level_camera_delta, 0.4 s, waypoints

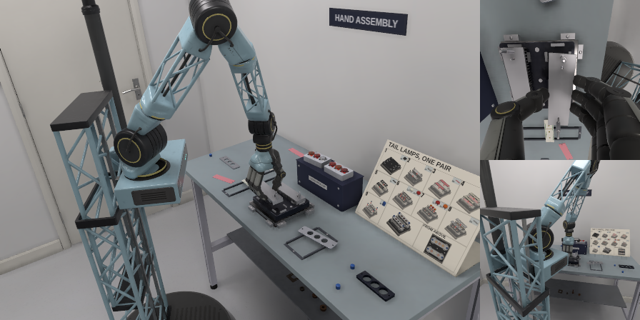R 24 834 1355, 1 100 0, -89 1 -45, 39, tips 0 -31 175, 30 31 178, 0 30 178, -30 30 178. Base. Camera 936, -5 46 89, 99 10 0

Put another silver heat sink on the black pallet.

R508519488500491500485t500517495i500490498m500491498r500489497 B500500500
